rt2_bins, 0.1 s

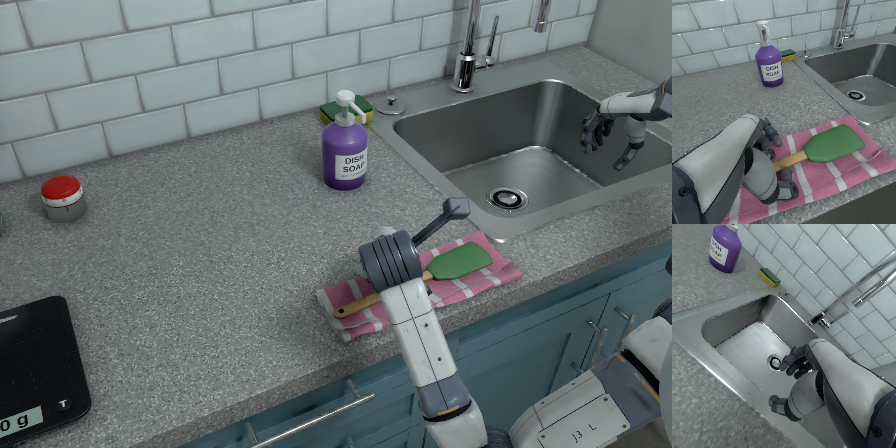R 427 -71 87, 8 2 -100, 98 18 8, 40, tips 15 19 124, 21 74 126, 4 74 125, -12 75 122, -28 77 109. L 383 331 20, 0 -50 -87, -100 0 0, 21, tips 17 -22 106, 17 -71 108, 6 -44 74, -10 -40 66, -21 -39 59. Camera -153 733 659, 69 -36 -63, -46 -89 1

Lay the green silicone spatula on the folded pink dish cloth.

0 128 128 128 128 128 128 147 128 128 128 128 128 128 128 128 128 128 128 128 128 128 128 127 131 136 129 128 129 199 128 128 128 128 128 128 128 128 128 128 128 128 128 128 128
